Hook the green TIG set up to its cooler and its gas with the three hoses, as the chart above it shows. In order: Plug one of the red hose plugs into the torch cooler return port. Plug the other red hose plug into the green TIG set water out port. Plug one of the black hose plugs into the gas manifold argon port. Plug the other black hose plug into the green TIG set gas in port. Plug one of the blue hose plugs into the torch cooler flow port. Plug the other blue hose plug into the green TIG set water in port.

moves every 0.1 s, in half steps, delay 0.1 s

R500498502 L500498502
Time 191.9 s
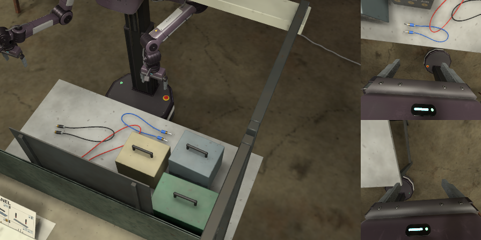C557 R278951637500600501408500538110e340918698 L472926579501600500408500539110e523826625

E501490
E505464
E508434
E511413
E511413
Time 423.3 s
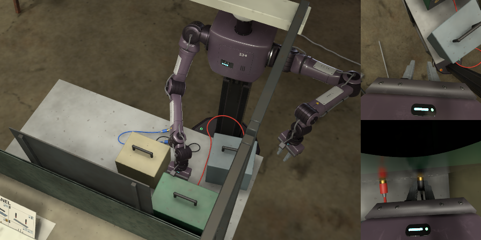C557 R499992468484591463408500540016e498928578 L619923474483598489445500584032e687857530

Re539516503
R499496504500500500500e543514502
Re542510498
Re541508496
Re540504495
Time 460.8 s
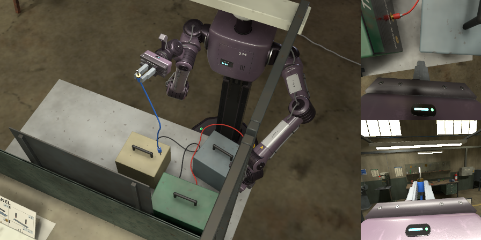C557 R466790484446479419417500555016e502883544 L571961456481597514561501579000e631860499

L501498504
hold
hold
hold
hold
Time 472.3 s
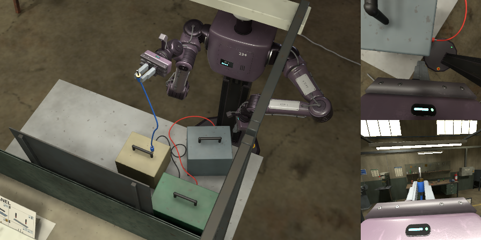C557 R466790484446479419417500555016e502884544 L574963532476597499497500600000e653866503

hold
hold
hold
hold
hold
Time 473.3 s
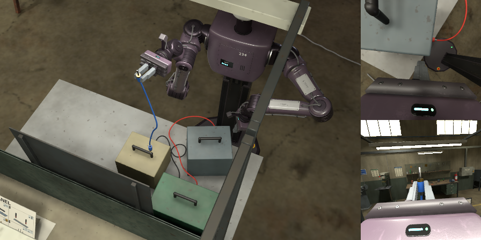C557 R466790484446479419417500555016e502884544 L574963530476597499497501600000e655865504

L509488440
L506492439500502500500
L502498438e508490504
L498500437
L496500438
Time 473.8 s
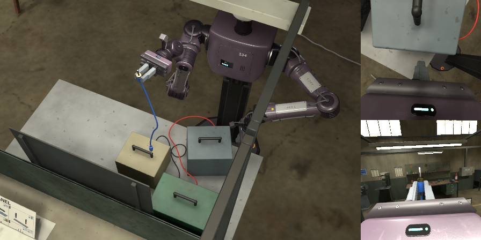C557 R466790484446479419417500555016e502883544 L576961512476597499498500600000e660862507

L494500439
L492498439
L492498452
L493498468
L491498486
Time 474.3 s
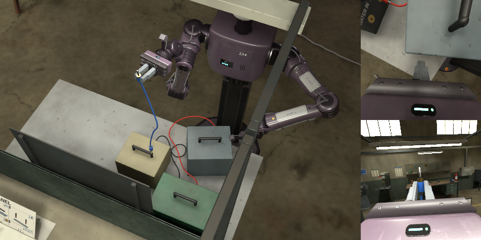C557 R466790484446479419417500555016e502884544 L574961497476597499498500600000e658862506

L487498498
L484498503e478494491
L485500505
L484500503
L485498501
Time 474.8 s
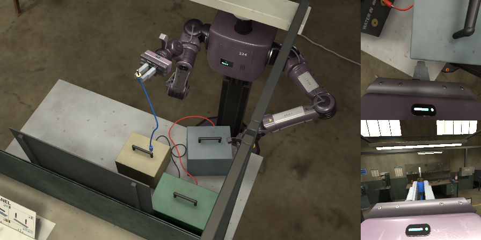C557 R466790484446479419417500555016e502884544 L571962496476597499498500600000e654862504

L484496501
L475496502
L467496503
L459494503499502503500
L452492495499506504500
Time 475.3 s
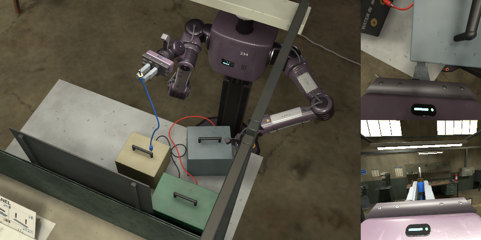C557 R468789484446479418417500555016e502884544 L570962495479598499498500600000e650862502

L445490487499510509500
L437488483498512511500
L429488484498512513500
L427488485498514513500
L428488488499514515500
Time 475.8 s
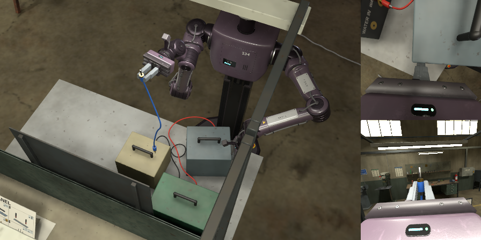C557 R468789484446479419417500555016e502884544 L568963491483599502506499600000e643861500

L428488488499514515500
L432488492501514515500
L430486494501514515500
L431486496501512515500
L429488497499512515500
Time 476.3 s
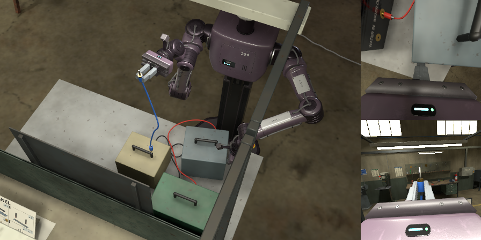C557 R468790484446479419417500555016e502884544 L561962486483599504516499599000e636861499

L430488499501514515500
L430490501501514515500e476500498
L430490501501514515500
L429490503501514515500
L430490505503516514500
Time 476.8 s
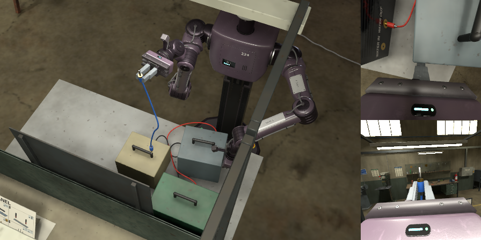C557 R468790483446479419417500555016e502884544 L555962482483598505526499597000e629860498

L428490506503516514500
L430490505503514514500
L444490511
L460492514
L473492513
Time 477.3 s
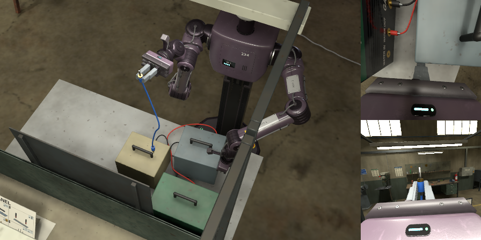C557 R467790483446479419417500555016e502884544 L551962478484598507534499594000e624860498

L480492511
L490492508502504512500
L498494505
L509496501
L518498498
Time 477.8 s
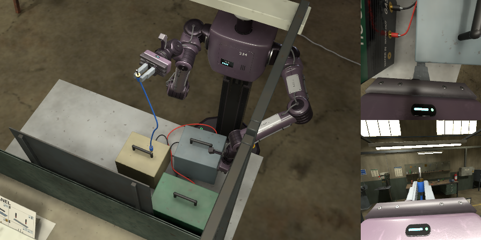C557 R465790484445479419417500556016e501884544 L551961478479598508536500593000e630860498

hold
L508498499
hold
hold
hold
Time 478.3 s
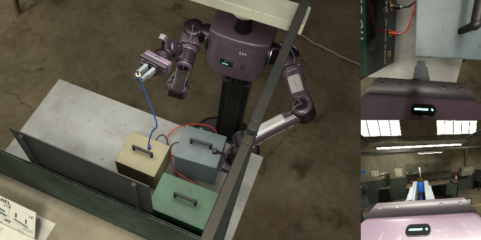C557 R466790484446479419417500555016e502883544 L554961477478597508536500593000e632860499

hold
hold
hold
hold
hold
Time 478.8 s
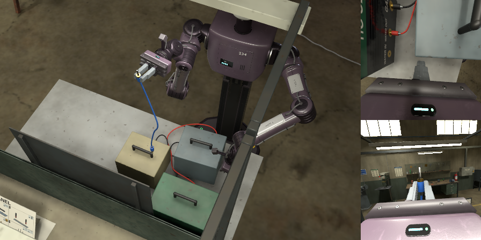C557 R466790484446479419417500555016e502883544 L554961477478597508535500593000e632860499

hold
hold
hold
hold
hold
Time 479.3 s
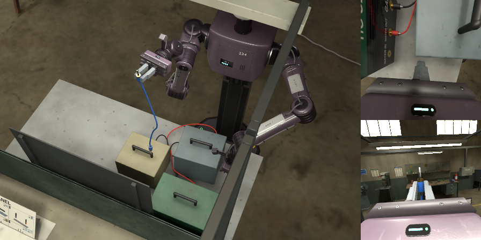C557 R466790484446479419417500555016e502883544 L554961477478597508535500594000e632860499

hold
hold
hold
hold
hold
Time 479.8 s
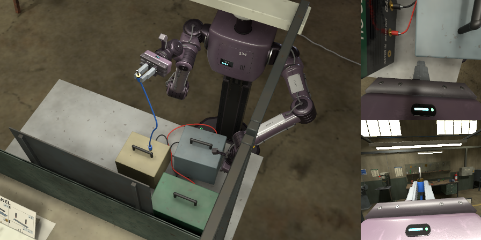C557 R466790484446479419417500555016e502883544 L554961477478597508535500594000e632860499

hold
hold
hold
L512500521500494500500
L524500540500488500500
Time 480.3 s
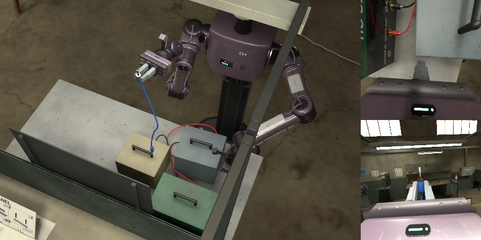C557 R466790484446479419417500555016e502883544 L554961478478597508535500594000e634861499

L538498557500484500500e542498507
L544496567500480500500
L541498570498478501500
L535502571500478500500
L528500569500478500500
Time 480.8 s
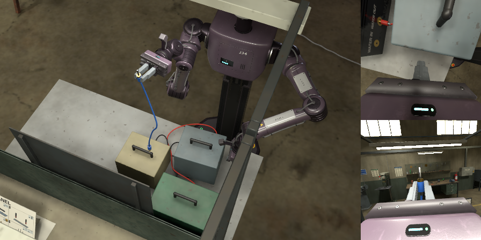C557 R466790484446479419417500555016e502884544 L564961494477597503518501598000e649861502

L523500566500478500500e524504509
L523500566500476500500
L523498566500472500500
L521498567500470500500
L517498568500468500500
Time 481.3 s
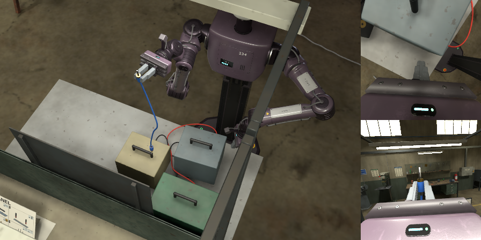C557 R466790484446479419417500555016e502883544 L571961512476597497493501600000e655864504

L508500561500468500500e483506493
L499502551502468499500
L487500536502466499500
L475498526500466500500
L456498519500466500500
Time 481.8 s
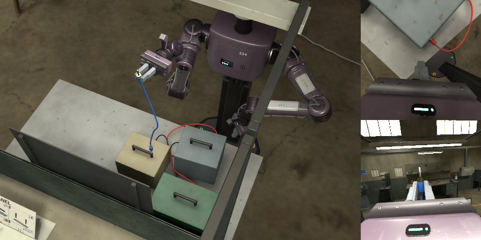C557 R466790484446479419417500555016e502884544 L571962525478597491462500593000e646866501

L443498519500468500500
L446498516500474500500
L460498512500482500500e437498496
L478498503
L492498494500498500500
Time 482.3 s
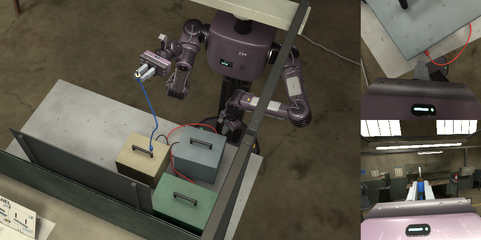C557 R465790484446479419417500555016e502884544 L558961528481597486442501581000e628867498

L497498492
L499498490
L499500490
L497500491
L496500489
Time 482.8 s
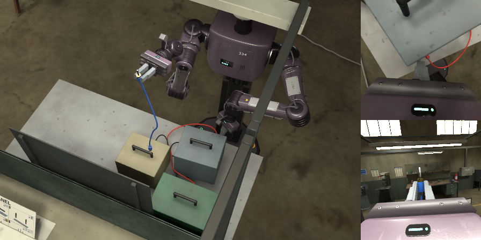C557 R466790484446479419417500555016e502884544 L557961525481597486442500581000e629867498

L494500483
L492500475
L489500468
L492500458494502502500
L497500448492506503500
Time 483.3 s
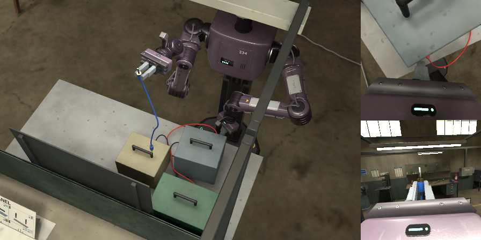C557 R467789486446479419417500555016e502884544 L557961525482598489443499582000e630867498

L500500439492506503500
L501500430491506503500
L498500427489506504500
L499500422487504505500
L494500420487504505500
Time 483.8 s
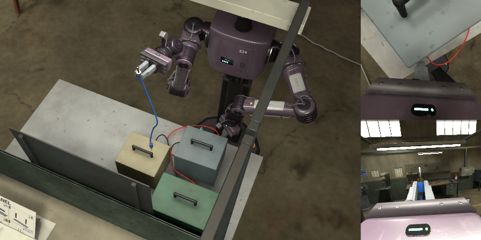C557 R467789487446479419417500555016e502884544 L560961521481598494453496588000e638866499

L489500419487504505500
L486502416485504505500
L496504493502500499514
L494504494500500500505
hold
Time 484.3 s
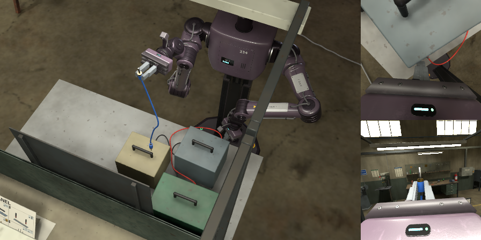C557 R466790484446479419417500555016e502884544 L561961518482598499457493590000e639866499

hold
hold
hold
hold
hold
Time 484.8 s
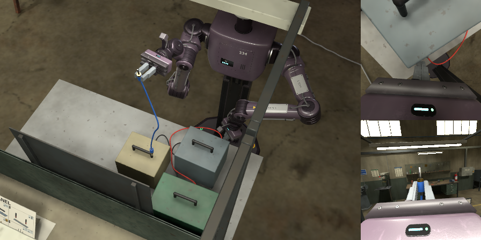C557 R466790484446479419417500555016e502884544 L561962518482598497457494590000e639866499

hold
hold
hold
L497502499
L501500504
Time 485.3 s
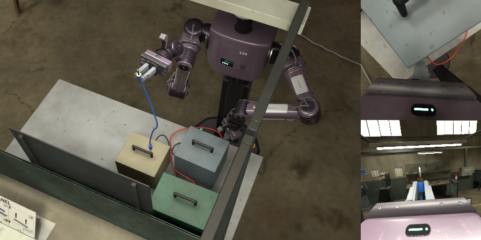C557 R466790484446479419417500555016e502884544 L561962518482598497457495590000e639866499

L505500509
L510500516
L512498521
L511496520
L506498513
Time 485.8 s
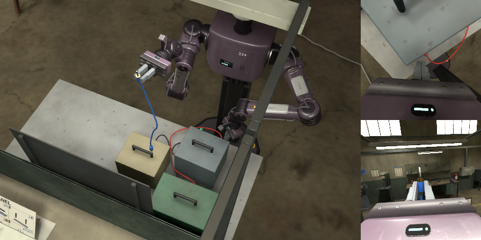C557 R466790484446479419417500555016e502883544 L563962521481598496457495590000e641866500

hold
hold
hold
hold
hold
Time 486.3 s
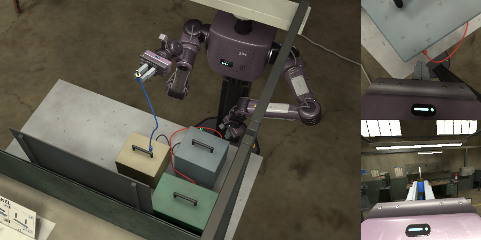C557 R466790484446479419417500555016e502884544 L563962522481598496457495590000e641866500

hold
hold
R516496499500496500500 L518494498498500501507
R533496491500494500500 L539490491496500501511e546488510
R551494482500490500500 L556486485494498502500
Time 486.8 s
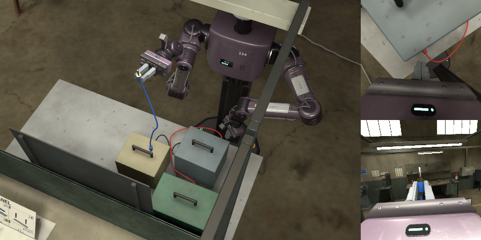C557 R468790483447479418416500554016e503883544 L566961521481598495457496590000e646865501

R564492478500488500500 L564484482493496504516
R568494477500486500500 L569486479493496504500
R566498477500486500500e530506496 L567492475493496504503
R560498477500486500500e520506497 L566496471495494504500
R558496478500486500500e510504499 L566498469495490504500
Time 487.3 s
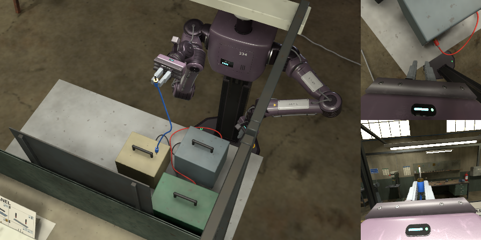C557 R485789476457479412410500544016e509883542 L584958515478597488454500589019e671864513

R558496478500486500500e510504499 L562500466495490504500
R563496480498486501500e510504499 L560504465497490503505
R562498479500486500500e508504499 L558504461497490503500
R562498477500486500500e515502499 L557504455495490504503
R561500479500486500500e516504499 L554506454496490506500
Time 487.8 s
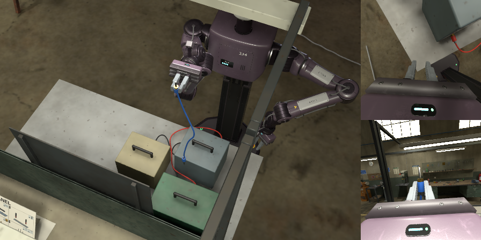C557 R502788469469480407405500532016e510883542 L601959504475595483445501584027e689866532

R562504479500486500500e513506500 L556510453498490505500
R560502477500486500500e508504499 L555512450497490503500
R559498475500486500500e510500499 L551514446497490503505
R559498475500486500500e510498499 L551518445496490506500
R564498478498484501500e510496499 L551520445496490506503
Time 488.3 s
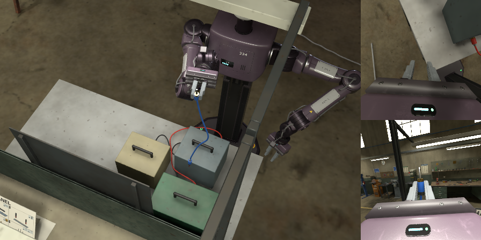C557 R520789461481480404402500519016e512882541 L616962489473594478438500578032e695868543

R571500478498484501500e509494497 L550522443495490504500
R573502477500486500500e509488497 L548522443497490503500
R573500477500486500500e509484495 L538520455497492503500
R571500478500486500500e507482496 L525512468497494503500
R567504479500486500500e508484497 L512504485
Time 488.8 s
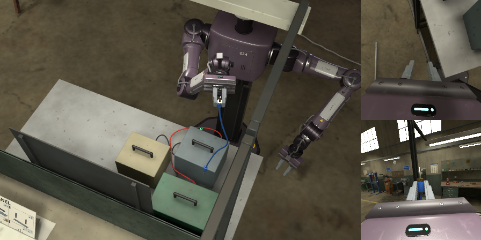C557 R540790453494480402400500506016e513879541 L629969475471592473432500573035e695869543

R565502480498486501500e508482497
R561504481500486500500e505480496
R557506482500486500500e503482497
R554506484500484500500e503482497 L499498503
R546506486500484500500e504486499
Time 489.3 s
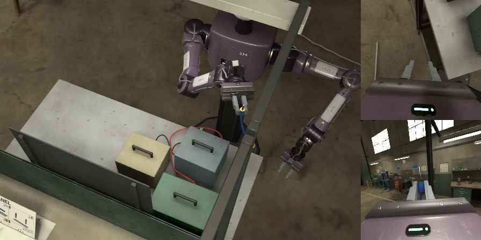C557 R558791447507480402400500493016e514873540 L630969473471591472431500572035e695868542

R537510490500488500500e502490499
R531518492500490500500e494494500
R525532493498490501500e488508502
R521546495500490500500
R518562496500492500500
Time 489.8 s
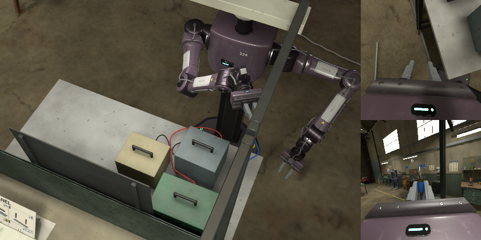C557 R568798443518479404402500482016e513875540 L630969473471591472431500572035e695868542

R513570495500494500500
R510570499500494500500e482542510
R504568501500494500500
R501564502
R499562504500496500500
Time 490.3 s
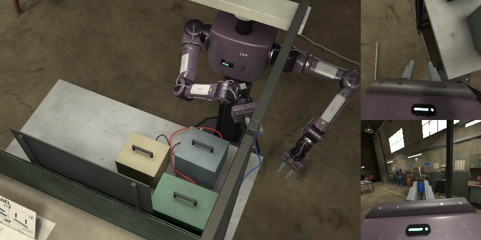C557 R571817441523480405403500476016e508887543 L630969473471592472431500572035e695869543

R500562506
R500562506498498501500
R498560505498498501500
R500558506
R499548504e503530516
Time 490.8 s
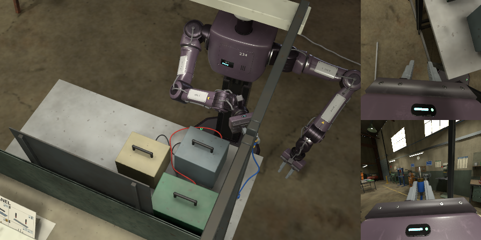C557 R571834442526479406403499474016e504898548 L630969473471591472431500572035e695869543

R499534503500498500500
R499516503
hold
hold
hold
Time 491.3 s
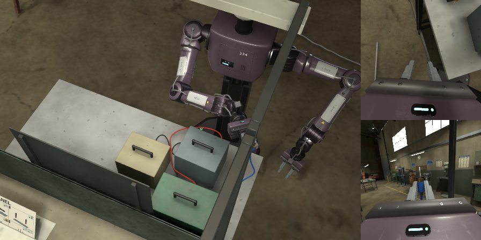C557 R572841442527480406404499473016e505901550 L630969473471591472431500572035e695868542

hold
hold
hold
hold
hold
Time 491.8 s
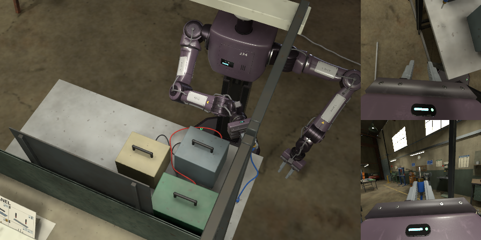C557 R572841441527480406404499473016e505901550 L630969473471591472431500572035e695868542

hold
hold
hold
hold
hold
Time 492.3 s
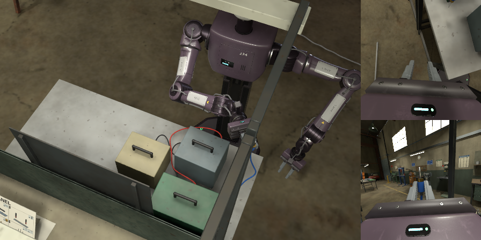C557 R572841441527480406404499473016e505901550 L630969473471591472431500572035e695868542

hold
hold
hold
hold
hold
